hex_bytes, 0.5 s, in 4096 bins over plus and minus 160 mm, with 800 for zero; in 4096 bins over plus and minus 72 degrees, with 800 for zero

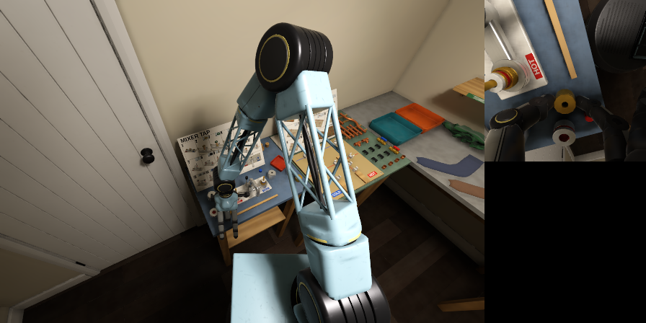R -69 881 416, 0 100 0, 8 0 -100, 31, tips 0 -29 176, 30 123 159, 0 26 180, -30 125 157. Base. Camera 906, 0 77 64, 100 0 0

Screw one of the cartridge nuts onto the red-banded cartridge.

8217AC6C87FD8007AAE3180084D800800800800800800800800800800800800800
